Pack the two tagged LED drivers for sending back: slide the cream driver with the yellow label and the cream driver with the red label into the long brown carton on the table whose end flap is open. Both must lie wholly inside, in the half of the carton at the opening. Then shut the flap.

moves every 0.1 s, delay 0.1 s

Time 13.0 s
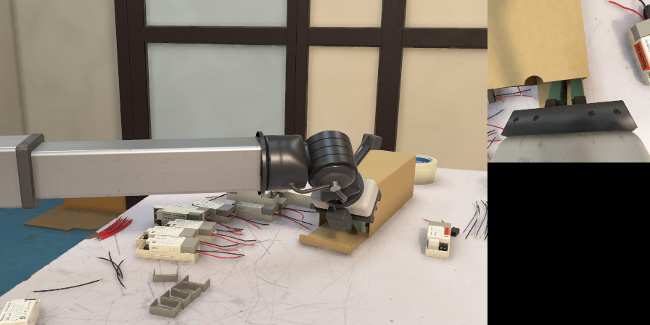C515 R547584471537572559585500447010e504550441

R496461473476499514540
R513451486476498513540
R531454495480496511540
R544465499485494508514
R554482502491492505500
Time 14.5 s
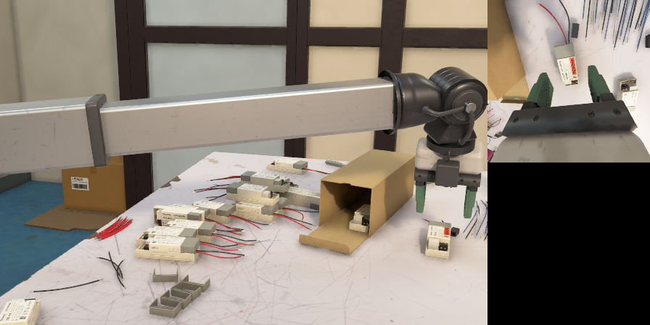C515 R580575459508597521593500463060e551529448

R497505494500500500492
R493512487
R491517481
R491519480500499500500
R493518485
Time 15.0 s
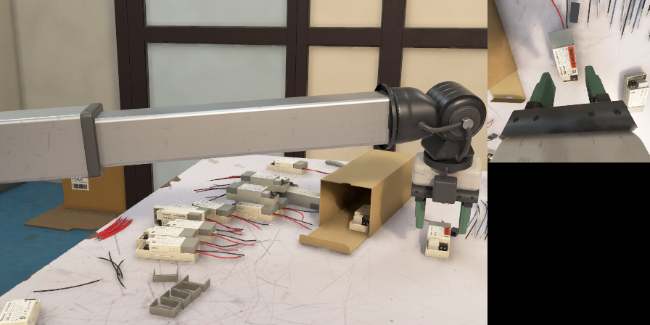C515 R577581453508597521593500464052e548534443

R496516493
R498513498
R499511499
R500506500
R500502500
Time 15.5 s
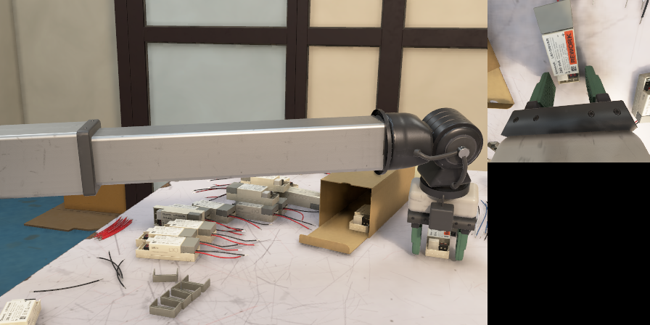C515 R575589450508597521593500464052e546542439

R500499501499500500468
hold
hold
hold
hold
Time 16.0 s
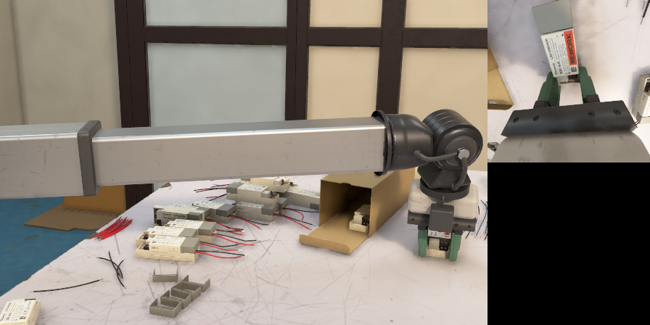C515 R575589450508598521593500464034e546542439

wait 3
R499486500
R500471500
R500455500
R498446499
R490445495501501500500
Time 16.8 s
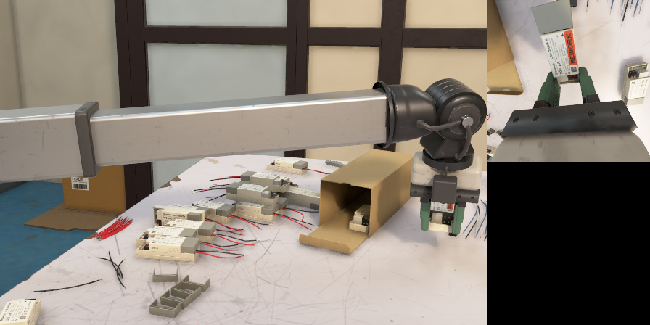C515 R575572450508598521593500464034e546527439

R479452489501502500500
R465470481500503500500
R454486475500504500500
R449496472500505500500
R449498472500505500500
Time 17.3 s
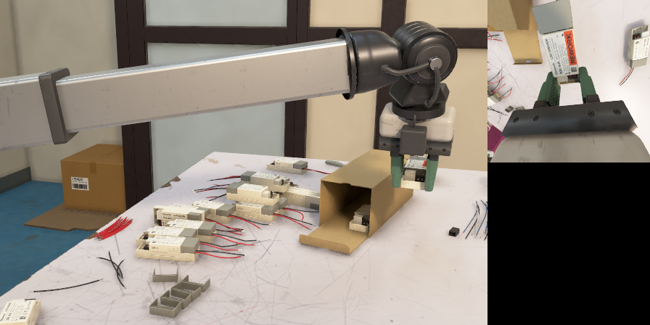C515 R558558440509597521591500459034e532514432

R449499472500504500500
R449500472500504500500
R450505472500504501500
R451511474500504501500
R454521475500504500500
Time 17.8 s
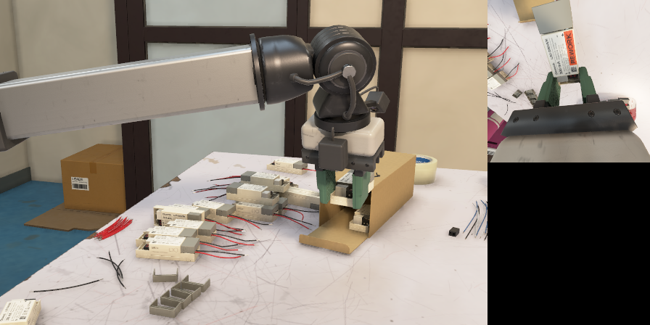C515 R530560426511597520588501452034e503516418

R459530479499503500500
R469536490499502500500
R481536503
R498524519500501500500
R513511532
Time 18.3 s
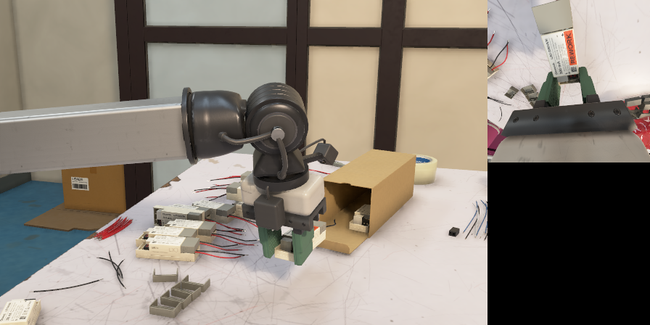C515 R514578422512597519585500448034e483533414

R521503538
R522501538
R522500538
R521500536
R517500531
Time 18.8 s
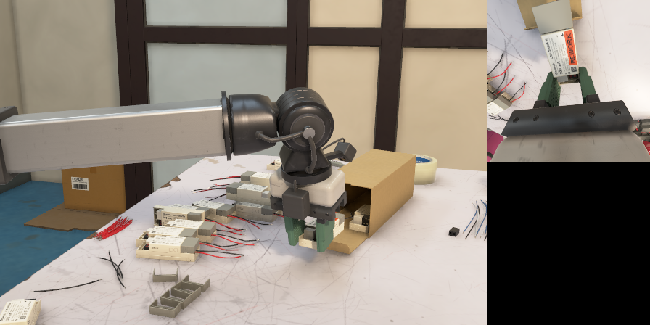C515 R526580442512598519585500448034e495534433

R513500522
R507499512
hold
hold
hold
hold
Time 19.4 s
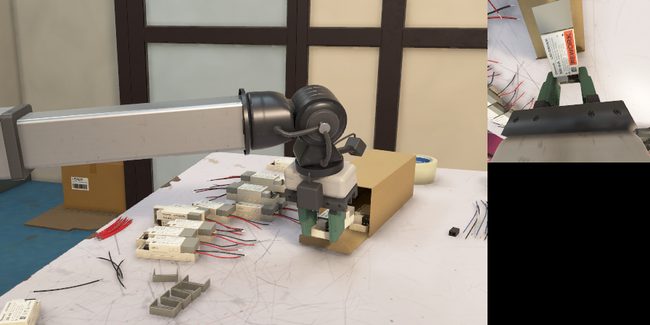C515 R530580448512597519585500448034e499535438

R494499512
R490499524
R496499531
R506500534
R513501535
R515502531
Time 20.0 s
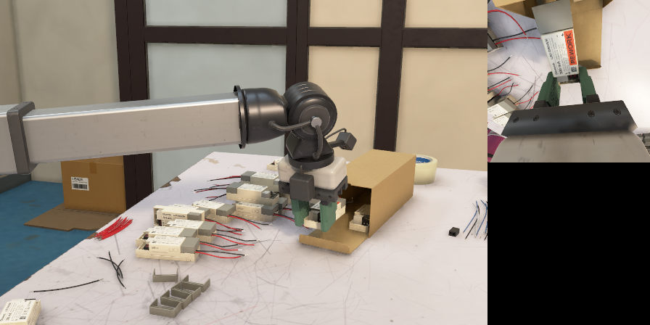C515 R529580461512597519585500448034e498535449

R512509524
R508515515
R504515508
R502511505500500500515
R501505502500500500512
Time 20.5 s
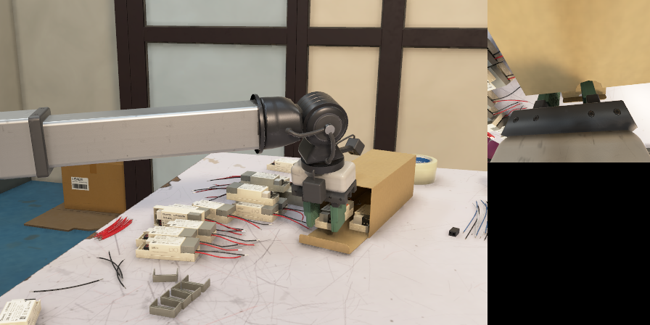C515 R534586472512597519585500448034e504540459

hold
hold
R500499500502500499500
R499498499508500495500
R498497498516500491500
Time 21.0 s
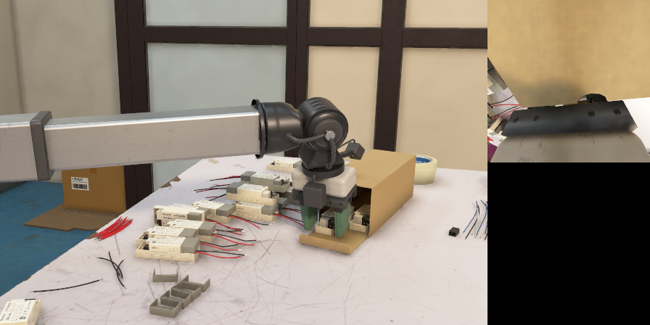C515 R535588472512597520585500448046e504542459

R497497497523500486500
R498496496527501484500
R497495496524501486500
R498496496517500490464
R499497499509500494500
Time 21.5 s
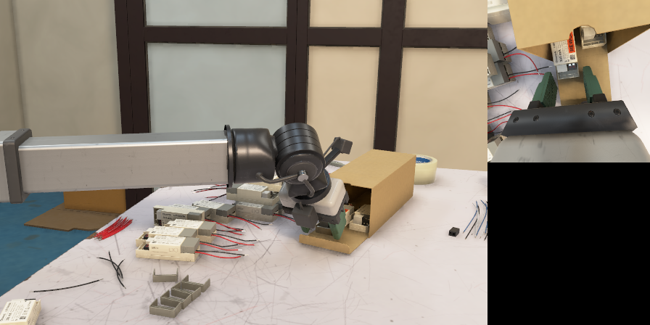C515 R534586470534577555585500447046e492549442

hold
R500499500500500500500
R501500501
R504500507
R508499514
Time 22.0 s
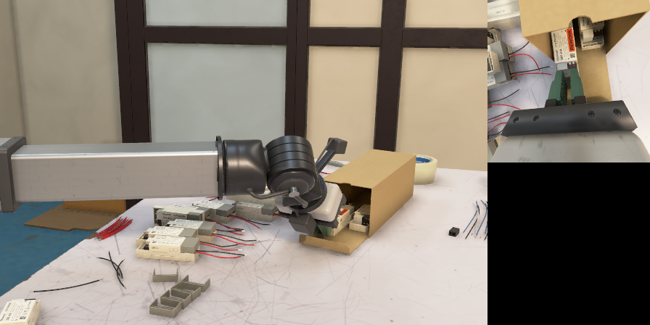C515 R534586470537571560585500447010e491552440

R510499517
R510499518
R509499517
R508498514
R506498510
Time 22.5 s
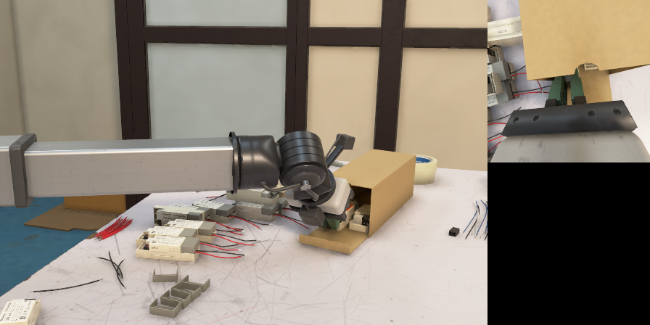C515 R538586478537571560585500447010e495551447

R504499508
R502499505
R501499502
hold
hold
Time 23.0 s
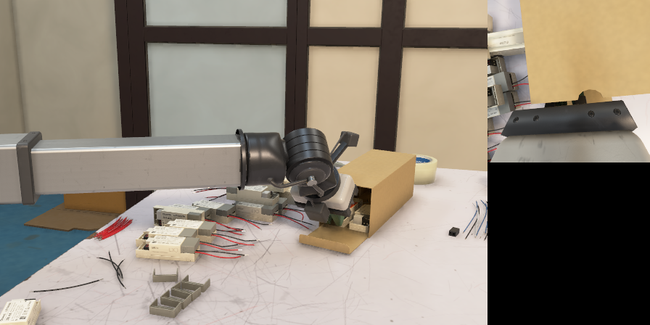C515 R541586482537571560585500447010e498551450

R494497490
R487493478497500501500
R481487468489500506500
R479484462480500512490
R483489458474500516500
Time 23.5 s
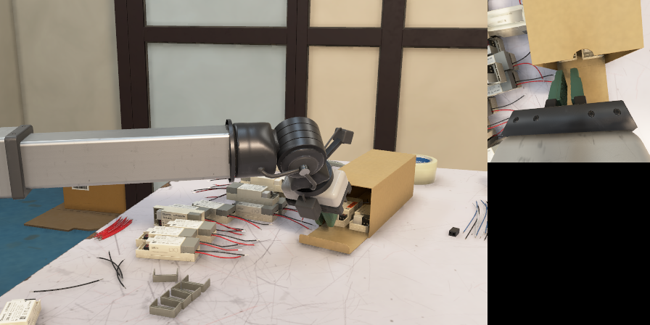C515 R534582471532579552585500447010e494547445

R489498458472500517500
R494502467477500514500
R496502478484500509500
R498501489491500505500
hold
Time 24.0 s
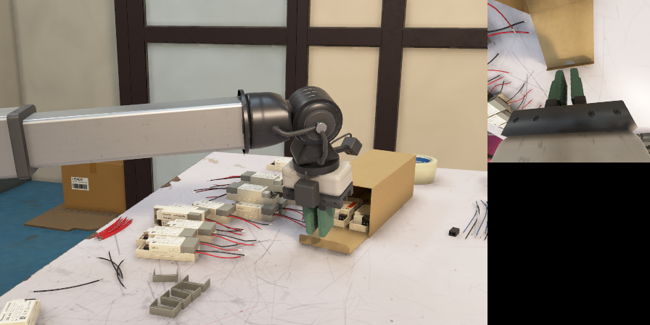C515 R529581454511598518585500447009e499536444

hold
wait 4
R500500501
hold
hold
hold
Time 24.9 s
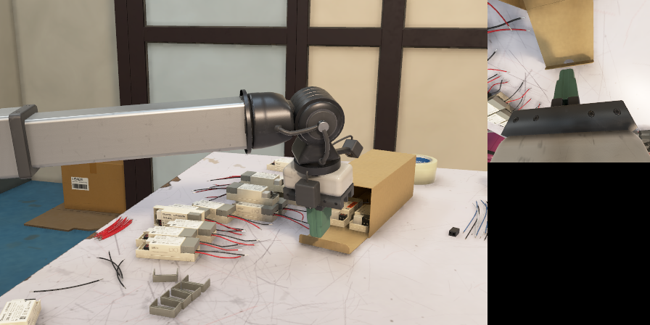C515 R529582454510598516585500447000e499536444

R497506495498501501500
R494513490496501503500
R495517492496500502500
R499516498498500501500
R502509503
R503503506
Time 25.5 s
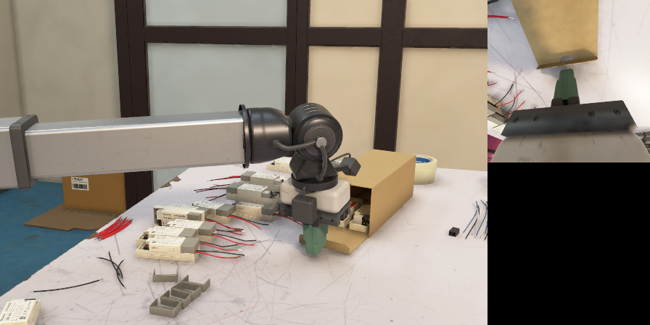C515 R528589451507599512585500447000e499542444

R503500506
R503498505
R502495503
R501493502
R501489502
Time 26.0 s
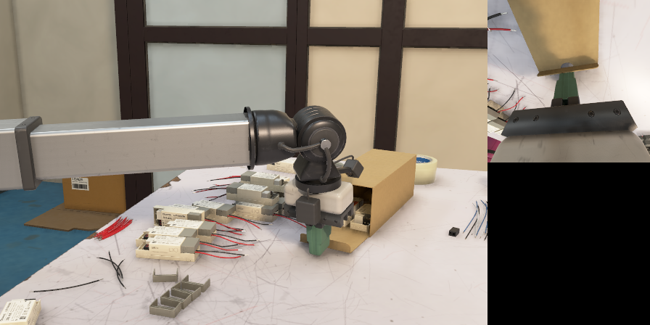C515 R529589454507599512585500447000e501542446

R502486503
R503484505
R504483507
R505482509
R505483509
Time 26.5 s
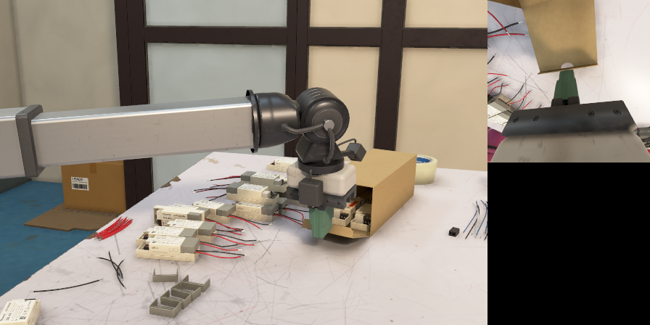C515 R531581456507599512585500447000e503534449

R501491501
R495501492
R493513490501500499500
R496521494502500499500
R501521502502500499500
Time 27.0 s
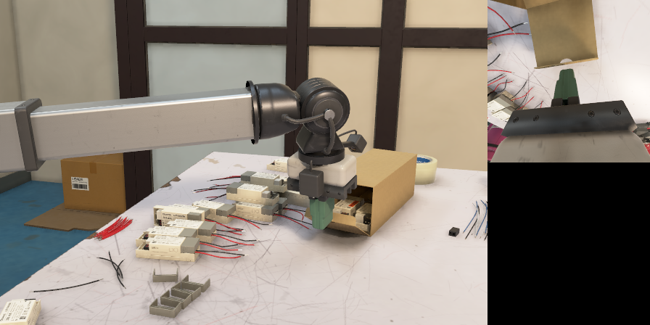C515 R530581455508599512585500447000e501534447

R505514509502500499500
R506499511501500499500
R506486509
R505480509497500502500
R506479510493500504500
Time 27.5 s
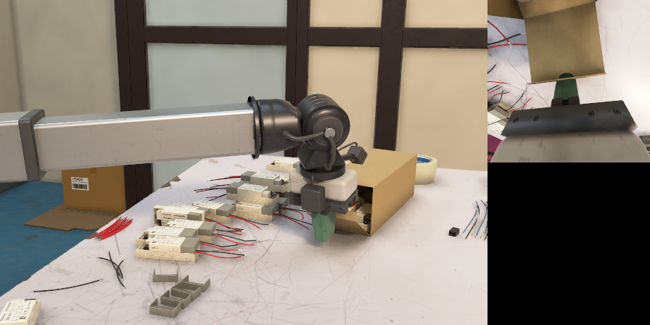C515 R532584458509598515585500447000e503538449

R507480511490500506500
R507482512489500507500
R507485513488500508500
R508488513487500508500
R508491513487500508500
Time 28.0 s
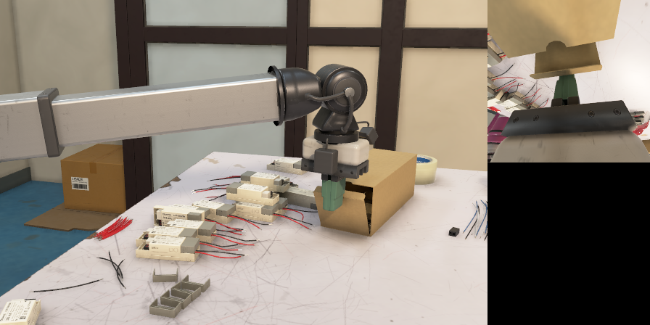C515 R536575464498600497584500446000e512528462

R507494512488500507500
R505497509492500505500
R503499507496500502500
R503500505
R503501505
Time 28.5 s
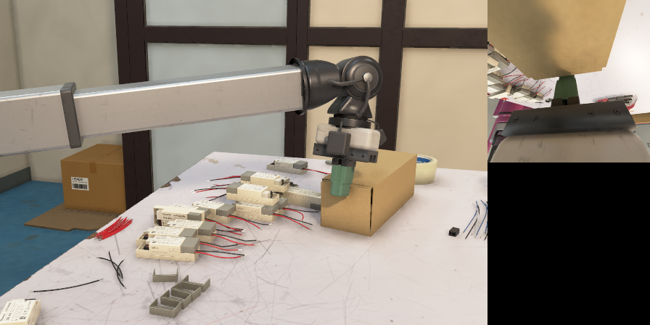C515 R539572470487597480584500446000e521527476

R502501504
R502500503
R502500503
R502500503
R501500502
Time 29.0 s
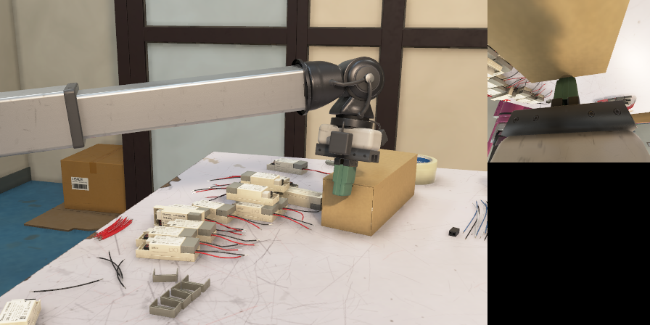C515 R540573471487597480584500446000e522528477

hold
hold
R496495494503500498500
R493489489507500496540
R494481492510500495540
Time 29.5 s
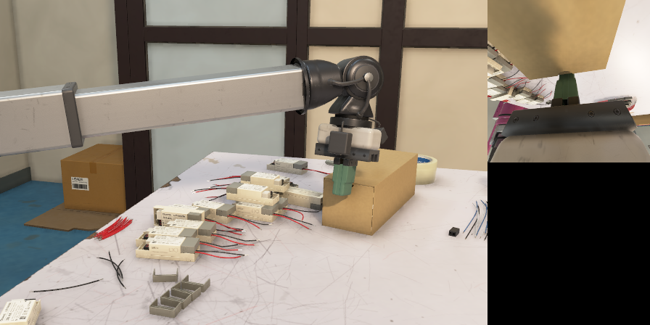C515 R540571470489598483584500446000e521527476

R498476499511499493540
R501472503512500492540
R502472504513500492540
R502473504513500492540
R502474503512500493521
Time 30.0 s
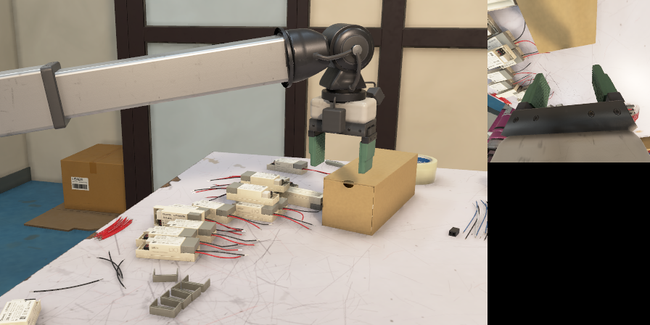C515 R539558470503600505585500447083e514515465

R502480503509500495500
R501487502506500496500
R500492502504500498500
hold
R500499500500500500500
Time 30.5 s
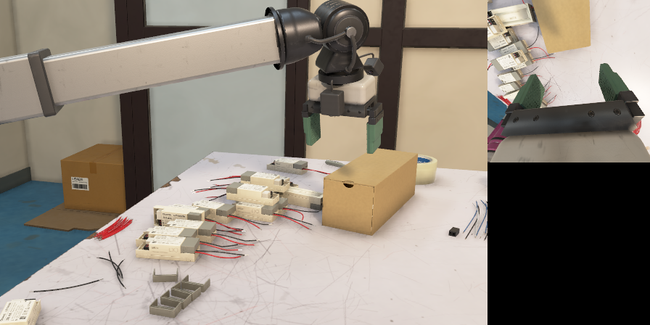C515 R540551471511598518585500447094e510507459

R500499500
hold
hold
hold
hold
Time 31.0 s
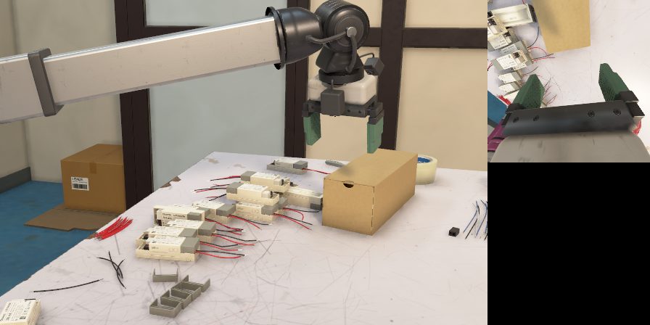C515 R540551471511598518585500447094e510507459

hold
hold
hold
hold
hold
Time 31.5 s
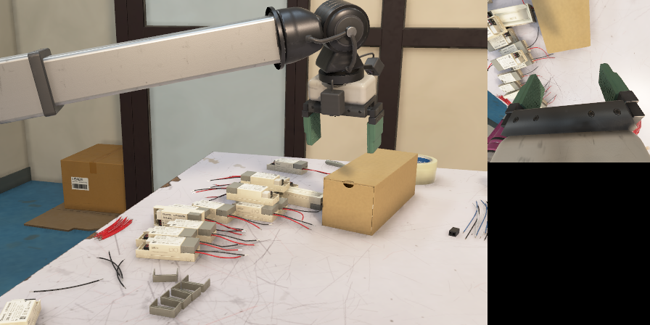C515 R540551471511598517585500447094e510507459

done
